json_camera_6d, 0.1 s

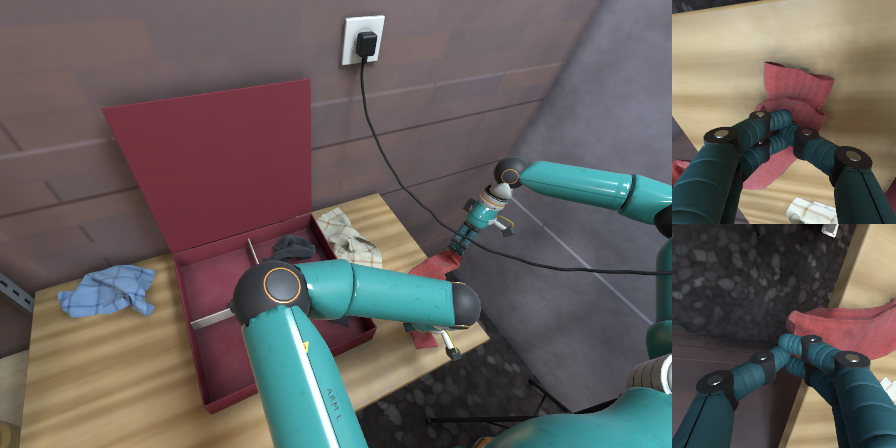R 324 64 865, -29 76 58, -66 28 -70, 0, tips 0 -3 143, 12 3 144, -12 7 146. L 193 224 737, 0 40 92, -96 27 -12, 0, tips 0 5 144, 12 -1 145, -12 -1 146. Base. Camera 1447, 8 -65 -75
{"right": {"position": [0.324, 0.064, 0.865], "rotation": [0.694, 0.584, -0.421, -0.660, 0.284, -0.695], "gripper": 0.000, "thumb": [0.000, -0.003, 0.143], "index": [0.012, 0.003, 0.144], "middle": [-0.012, 0.007, 0.146]}, "left": {"position": [0.193, 0.224, 0.737], "rotation": [0.291, 0.877, -0.382, -0.957, 0.267, -0.116], "gripper": 0.000, "thumb": [0.000, 0.005, 0.144], "index": [0.012, -0.001, 0.145], "middle": [-0.012, -0.001, 0.146]}, "base": [0.000, 0.000, 0.000]}

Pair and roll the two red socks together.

{"right": {"position": [0.321, 0.071, 0.860], "rotation": [0.669, 0.601, -0.438, -0.687, 0.274, -0.673], "gripper": 0.000, "thumb": [0.000, 0.002, 0.140], "index": [0.012, 0.000, 0.143], "middle": [-0.012, 0.001, 0.143]}, "left": {"position": [0.190, 0.229, 0.734], "rotation": [0.291, 0.877, -0.382, -0.957, 0.266, -0.118], "gripper": 0.000, "thumb": [0.000, -0.005, 0.139], "index": [0.012, 0.006, 0.142], "middle": [-0.012, 0.006, 0.142]}, "base": [0.000, 0.000, 0.000]}
